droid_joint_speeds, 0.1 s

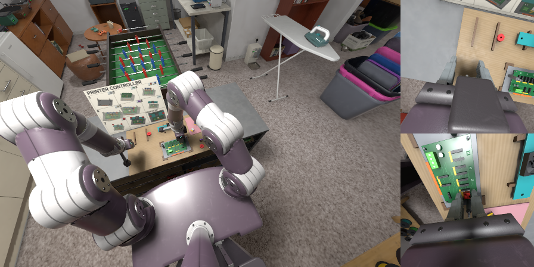R joints -23 46 13 102 0 18 112, 422 -37 61, 1 1 -100, 100 0 1, 22. L joints 10 21 28 122 -1 -21 -9, 438 255 132, 48 8 -87, 3 -100 -8, 49. Torso joints 825. Base. Camera 7 -21 805, 48 -17 -86, -33 -94 0

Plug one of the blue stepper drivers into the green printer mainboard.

[0.19, -0.37, -0.04, 0.23, -0.15, 0.11, -0.40, 0.70, -0.01, 0.00, 0.00, 0.00, 0.01, 0.00, -0.01, 0.47, 0.000, 0.000, 0.000, 0.00]
